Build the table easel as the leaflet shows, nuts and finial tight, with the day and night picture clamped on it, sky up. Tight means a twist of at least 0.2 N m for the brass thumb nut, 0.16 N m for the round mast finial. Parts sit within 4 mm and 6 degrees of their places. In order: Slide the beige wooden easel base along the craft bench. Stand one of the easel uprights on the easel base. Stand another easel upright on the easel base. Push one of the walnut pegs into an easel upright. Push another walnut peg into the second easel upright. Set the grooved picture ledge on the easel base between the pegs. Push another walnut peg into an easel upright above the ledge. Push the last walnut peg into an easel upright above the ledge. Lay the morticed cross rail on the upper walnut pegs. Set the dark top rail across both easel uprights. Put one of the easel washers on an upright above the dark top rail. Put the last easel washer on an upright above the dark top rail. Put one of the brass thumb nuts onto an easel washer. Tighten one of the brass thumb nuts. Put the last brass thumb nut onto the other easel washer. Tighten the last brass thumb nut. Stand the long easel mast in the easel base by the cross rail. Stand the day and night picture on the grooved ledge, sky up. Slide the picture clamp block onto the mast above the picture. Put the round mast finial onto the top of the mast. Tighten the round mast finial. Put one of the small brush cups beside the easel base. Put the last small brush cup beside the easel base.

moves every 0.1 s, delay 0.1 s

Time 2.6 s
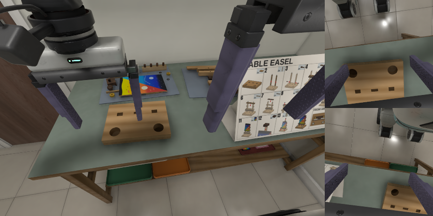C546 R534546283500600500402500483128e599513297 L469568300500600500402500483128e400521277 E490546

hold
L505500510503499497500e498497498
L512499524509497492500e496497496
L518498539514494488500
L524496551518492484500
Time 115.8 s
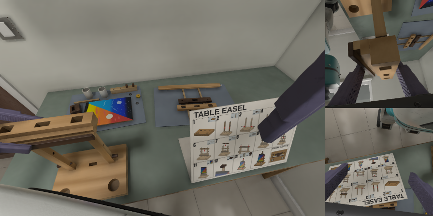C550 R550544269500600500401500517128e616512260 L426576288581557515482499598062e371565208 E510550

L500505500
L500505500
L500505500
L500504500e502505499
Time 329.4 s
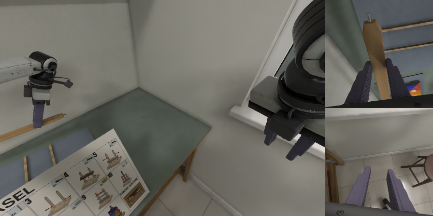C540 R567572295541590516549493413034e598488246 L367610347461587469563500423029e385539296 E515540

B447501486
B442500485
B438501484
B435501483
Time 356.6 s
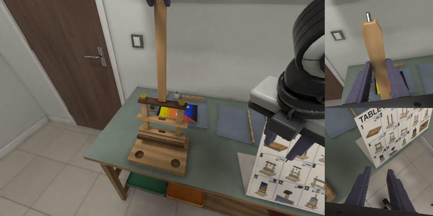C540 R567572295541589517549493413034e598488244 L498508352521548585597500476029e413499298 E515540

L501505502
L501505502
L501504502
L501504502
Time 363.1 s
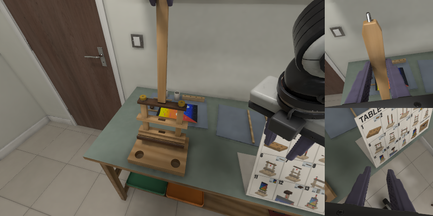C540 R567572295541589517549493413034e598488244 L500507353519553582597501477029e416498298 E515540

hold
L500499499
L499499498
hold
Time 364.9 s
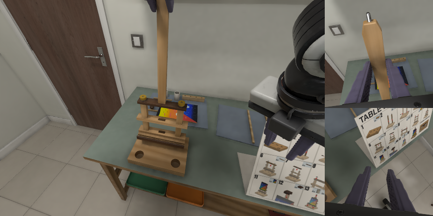C540 R567572295541589517549493413034e598488244 L500511353519553582597501477029e416499299 E515540

hold
hold
hold
L499503498501500500500
L498507496
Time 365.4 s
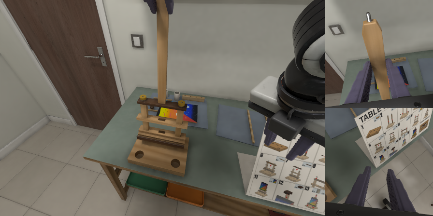C540 R567572295541589517549493413034e598488244 L500511353519553582597501477029e416499299 E515540

L498512497501500500500
L499515498501500500500
L499517499
L500519499
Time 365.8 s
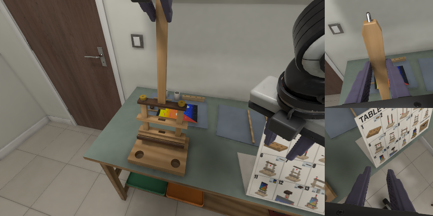C540 R567572295541589517549493413034e598488244 L499516351520552583597501477029e414501299 E515540

L500520499
L500520500e498504502
L500519500e498503501
L499516500
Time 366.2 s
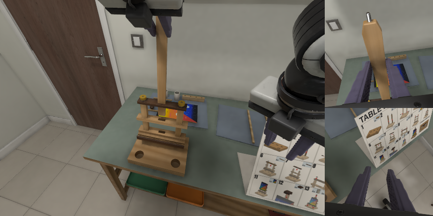C540 R567572295541589517549493413034e598488244 L499525351519552583597501477029e412504301 E515540

L499510500
hold
hold
hold
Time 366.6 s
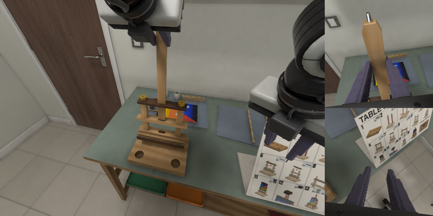C540 R567572295541589517549493413034e598488244 L499530351520552583597500477029e412505301 E515540

L500501500
L500503500
L500505500
L500505500
L500505500
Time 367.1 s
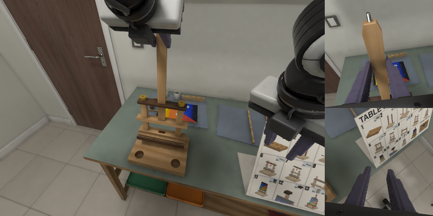C540 R567572295541589517549493413034e598488244 L499531351520552583597501477029e412506302 E515540

L500505500
L500504500
hold
hold
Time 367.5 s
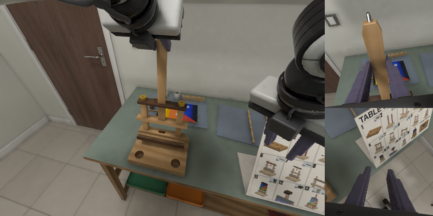C540 R567572295541589517549493413034e598488244 L499533351519552583597501477029e412507302 E515540

hold
L499510499
L499520499
L500525500
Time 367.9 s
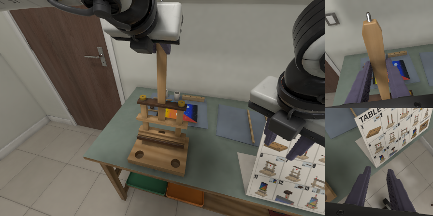C540 R567572295541589517549493413034e598488244 L499536351520552583597501477029e411507303 E515540

L500525500
L500525500
L500525500e501507504
L500525500
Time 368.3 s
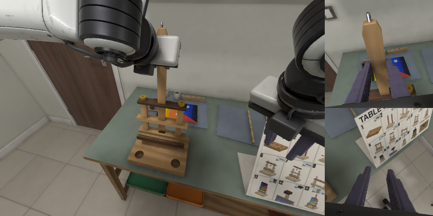C540 R567572295541589517549493413034e598488244 L499547351519552583597501477029e411512305 E515540

L500525499
L500525500
L499525500
L499525500
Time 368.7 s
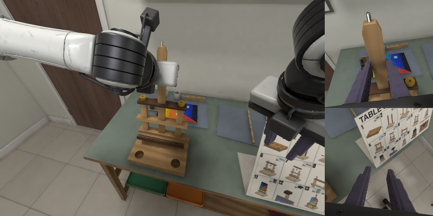C540 R567572295541589517549493413034e598488244 L499558351520551583597501477029e412516307 E515540

L500525499e504509505
L500525500e504509505
L500524500e504510505
L500523499e504511505
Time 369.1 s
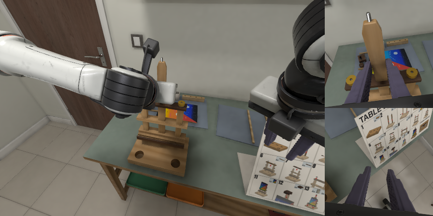C540 R567572295541589517549493413034e598488244 L499570351520551584597501477029e413521310 E515540

L500520499e504508504
L499512500
L499503500
hold
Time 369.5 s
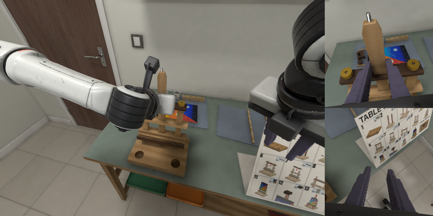C540 R567572295541589517549493413034e598488244 L499576351520551584597501477029e414525311 E515540

hold
L500501500
L500503500
L500504500
L500505500
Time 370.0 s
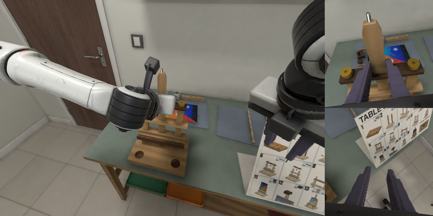C540 R567572295541589517549493413034e598488244 L499577351520551583597501477029e414525311 E515540

L500505500
L499504500
L499504500
hold
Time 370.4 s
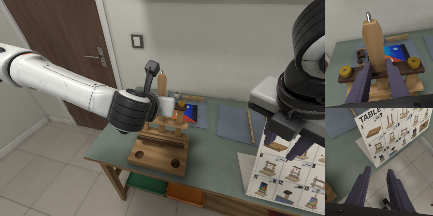C540 R567572295541589517549493413034e598488244 L499578351520551584597501477029e415526312 E515540

L500500500
hold
hold
hold
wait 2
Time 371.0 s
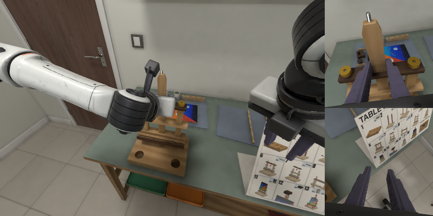C540 R567572295541589517549493413034e598488244 L499578351520551584597501477029e415526312 E515540

L500501500500500500515
L500501500500500500511
hold
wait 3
L500499500
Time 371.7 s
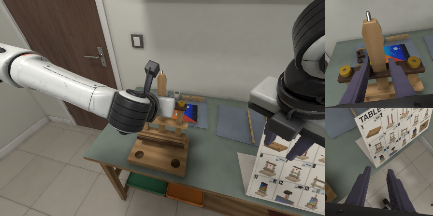C540 R567572295541589517549493413034e598488244 L499579351520551584597501477040e415527312 E515540

hold
hold
hold
L497494490
L495487479
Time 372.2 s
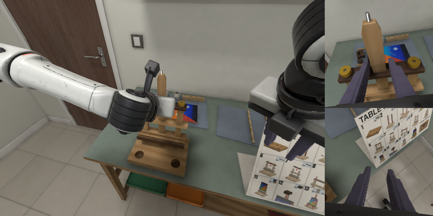C540 R567572295541589517549493413034e598488244 L499578351519551584597501477040e415527312 E515540

L494484473
L492484473498500501500
L482489475488499504500
L471495475476499506500e468485480
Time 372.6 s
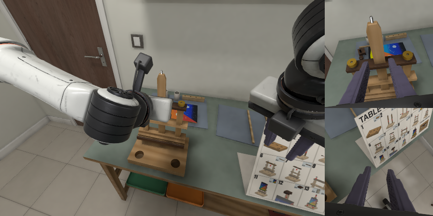C540 R567572295541589517549493413034e598488244 L495571339519554582597501477040e414523310 E515540

L465501471467500507500
L464505463463500508500
L469505451464500508500
L475503441467500508500
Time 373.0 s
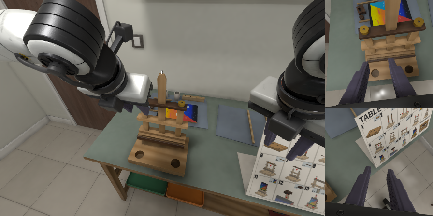C540 R567572295541589517549493413034e598488244 L480572325511588547597501477040e400519302 E515540

L479502437471500507500e495496495
L482502439475500506500e496496496
L486501452480500505500e498498498
L491500467486500503500
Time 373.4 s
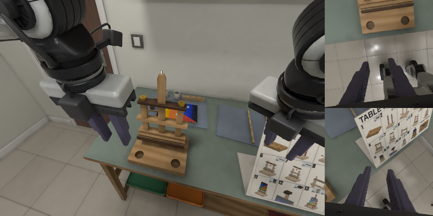C540 R567572295541589517549493413034e598488244 L472573299502600510597500476040e397518299 E515540

L495500482492500502500
hold
hold
hold
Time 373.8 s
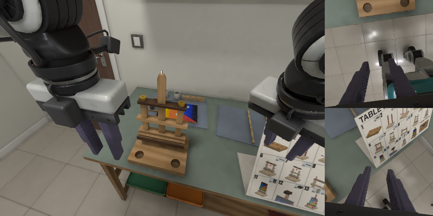C540 R567572295541589517549493413034e598488244 L470573292500600500597500476040e396518299 E515540

B504500500
B514500500
B528500501
B542500501
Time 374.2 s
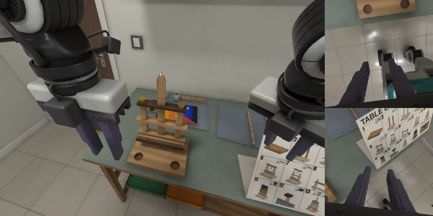C540 R567572295542589517549494413034e598488243 L470573292500600500597500476040e396518299 E515540

B552500501
B557500501
B557500502
B553500502
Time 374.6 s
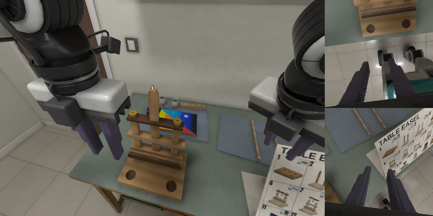C540 R567572295541589517549493413034e597488240 L470573292500600500597500476040e395518296 E515540

B544500501
B532500500
B518500500
hold
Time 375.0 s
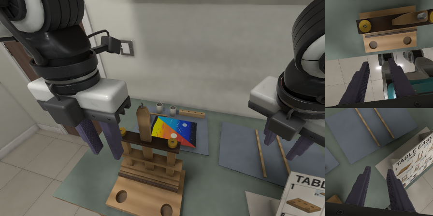C540 R567572295541590516549493413034e598488242 L470573292499600499597500476040e396518297 E515540

hold
hold
hold
hold
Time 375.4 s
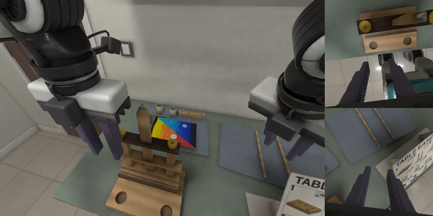C540 R567572295542589517549493413034e598488244 L470573292500600500597500476040e396518299 E515540

hold
hold
R493509511500494500466
R486520525500487501500
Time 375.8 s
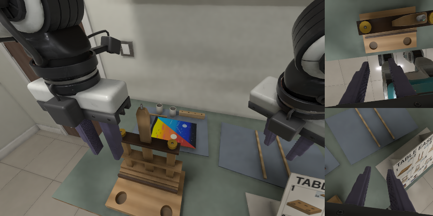C540 R566573295541589517550493414034e598488244 L470573292500600500597500476040e396518299 E515540

R479528536500481501500
R475533541500477501500
R472536544501475502500
R472536545501475502500
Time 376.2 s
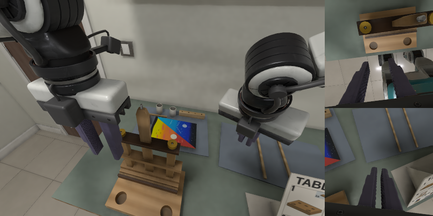C540 R557586311534590527573493432000e594494255 L470573292500600500597500476040e396518299 E515540

R472536545501475502500e490524527
R471536544501475503500e490525525
R471536544501474502500
R471536544502474502500
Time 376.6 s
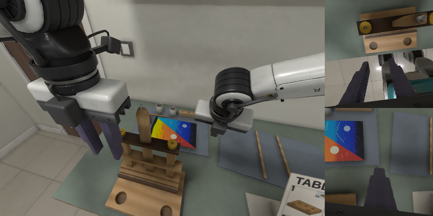C540 R544602330519591537593495464000e589505268 L470573292500600500597500476040e396518299 E515540

R471536543501475502500
R472535543501475502500
R471535543501475503500
R472536542501475503500
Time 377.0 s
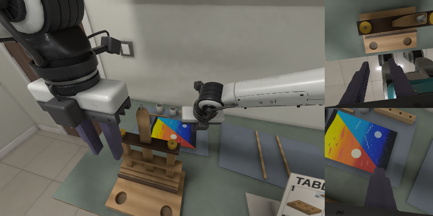C540 R532618349502591541600498501000e584521278 L470573292500600500597500476040e396518299 E515540

R475536539502479502500
R480536534502484501500
R487531524502491501500
R493524515501496501500
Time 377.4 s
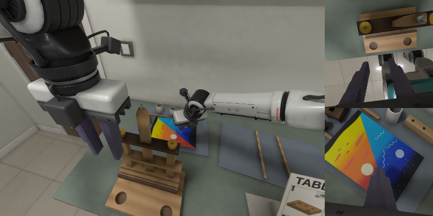C540 R522634364489591539596500528000e576540285 L470573292500600500597500476040e396518299 E515540

R498513508
hold
hold
hold
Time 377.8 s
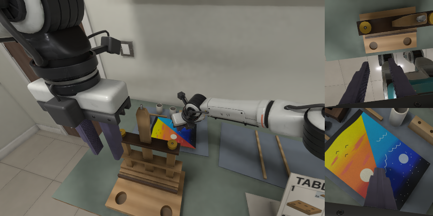C540 R521639367487591540595500530000e572547286 L470573292500600500597500476040e396518299 E515540

R499509503501500500500
R497518505
R497521505
R497518505501501500500
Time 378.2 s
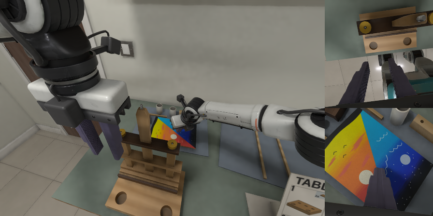C540 R520643369487591540595500530000e570550286 L470573292500600500597500476040e396518299 E515540

R498514503
R500510501
hold
R500501500
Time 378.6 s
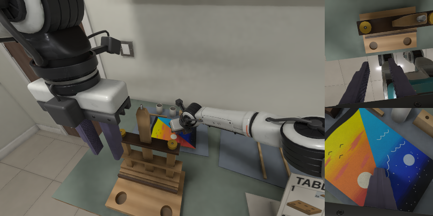C540 R520649370488590541596500529000e567556286 L470573292500600500597500476040e396518299 E515540

hold
hold
R500501500
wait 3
R502502498
R506502495
R510502492
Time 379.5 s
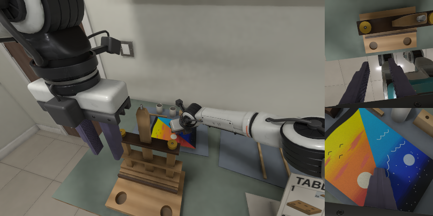C540 R520649370487590541596500529000e567556286 L470573292500600500597500476040e396518299 E515540

R511501491
R510502490
R510501491
R510501491
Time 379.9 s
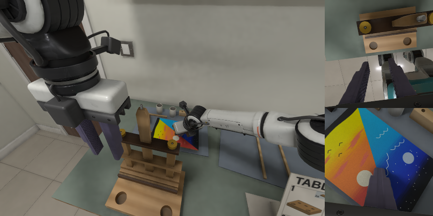C540 R524649366487590542596500529000e573553285 L470573292500600500597500476040e396518299 E515540

R510501491
R510501491
R510501491
R510501492
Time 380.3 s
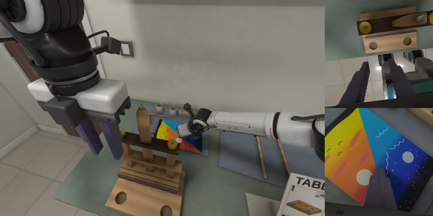C540 R528649362487590542596500529000e578551284 L470573292500600500597500476040e396518299 E515540

R510501492
R510501492
R510501491
R509501491
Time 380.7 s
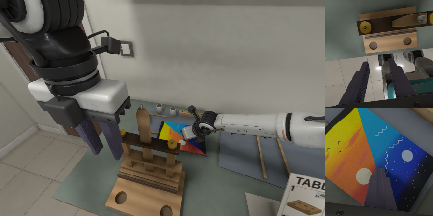C540 R532649359487590542596500529000e583549283 L470573292500600500597500476040e396518299 E515540

R510501492
R510501492
R510501491
R507501493
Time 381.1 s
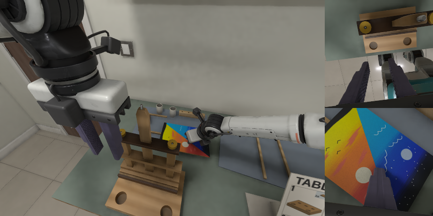C540 R536649355487590542596500529000e587547281 L470573292500600500597500476040e396518299 E515540

R504501497
hold
hold
R500494500
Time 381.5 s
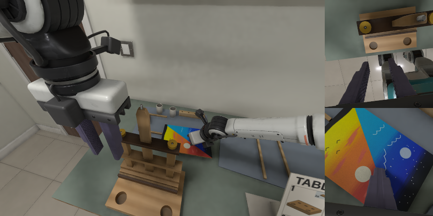C540 R538649353487590542596500529000e590546280 L470573292500600500597500476040e396518299 E515540

R500487500
R500483501
R500485500
R500491500
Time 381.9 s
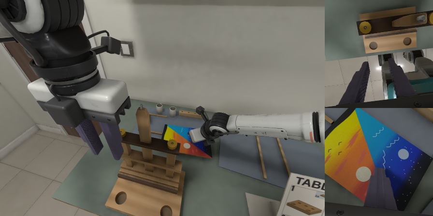C540 R538645353488590541596500529000e591543280 L470573292500600500597500476040e396518299 E515540

hold
hold
R508496494500500500530
R518492487
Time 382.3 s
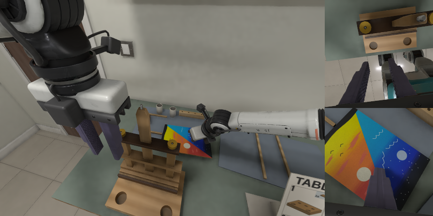C540 R538642353488590541596500529000e591542279 L470573292500600500597500476040e396518299 E515540

R527490482
R529489479e533496478
R524490483
R516494488
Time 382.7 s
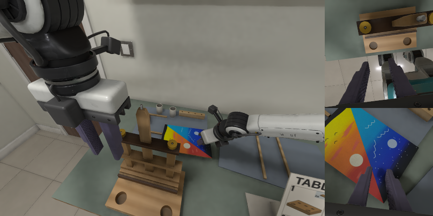C540 R548638346488590542596500529030e603539272 L470573292500600500597500476040e396518299 E515540

R508497494
hold
hold
hold
